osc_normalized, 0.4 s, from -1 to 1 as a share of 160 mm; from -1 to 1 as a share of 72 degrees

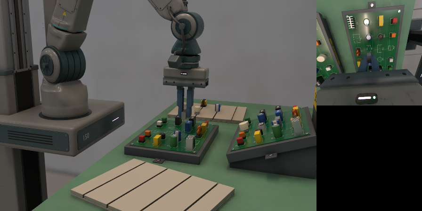R 470 -57 86, -1 1 -100, -100 0 1, 11. Camera 699 -937 327, -32 92 -24, 94 33 1

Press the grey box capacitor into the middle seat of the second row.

[0.000, -0.002, -0.020, 0.000, 0.000, 0.000, 1.00]
